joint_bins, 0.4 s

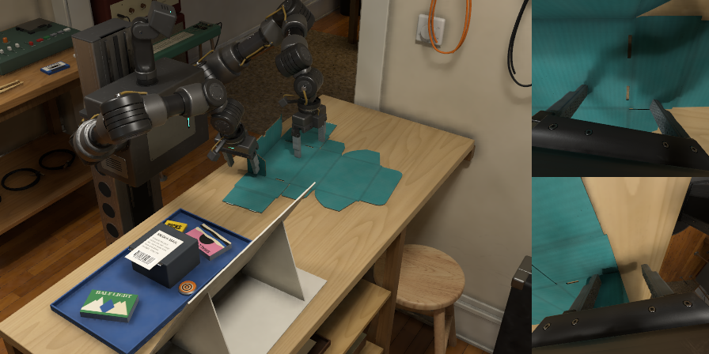R joints 129 21 -104 112 -53 34 -84, 441 -40 884, -4 34 -94, -99 -13 0, 72. L joints 133 21 -119 100 -70 34 160, 526 186 865, 5 -1 -100, 10 100 0, 110. Torso joints 456. Base. Camera 1380 -1245 1879, -48 67 -56, 82 57 -1

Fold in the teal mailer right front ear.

126 117 132 122 129 126 134 167 128 128 128 128 128 128 128 255 128 128 128 128
